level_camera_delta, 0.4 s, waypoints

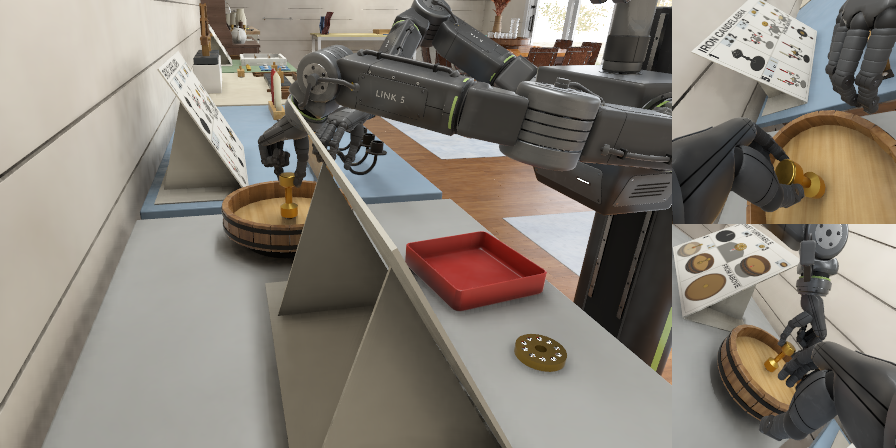R 8 259 868, -21 94 -26, -59 -34 -74, 44, tips 13 11 105, 18 67 106, 4 67 105, -11 68 102, -23 70 92. L -77 256 763, 0 100 0, 78 0 -63, 14, tips 12 -19 104, 13 -56 106, 6 -36 59, -8 -34 53, -18 -33 48. Base. Camera 366, 0 41 91, 100 -1 0

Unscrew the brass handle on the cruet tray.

R500500500500500500501t499500500i500500499m500501500r500499500l500500500 L500498500500442500486t502481495i503520494m500500497r500500498l500500497 B500500500
